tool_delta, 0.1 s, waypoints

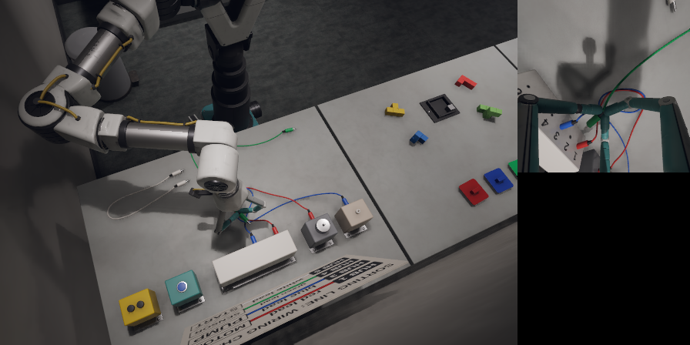R -8 879 286, 15 99 0, 51 -8 86, 2, tips 0 -9 166, 5 4 165, -4 5 166. Base. Camera 910, 4 90 43, 100 -5 0

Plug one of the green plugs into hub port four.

R487463517499498519498t500508496i493494496m507494495 B500500500
